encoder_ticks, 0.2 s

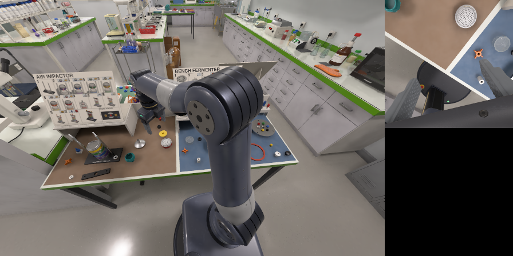R joints -35 27 74 0 78 -17, 442 270 302, 0 1 -100, 79 -61 0, 86. Torso joints 528. Base. Head -6 49. Camera 19 146 751, 65 -7 -75, -11 -99 0
1650,2359,2887,2051,2939,1851,86,528,0,0,2048,1979,2605

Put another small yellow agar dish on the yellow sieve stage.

1713,2305,2975,2056,2902,1757,86,528,0,0,2048,1979,2605
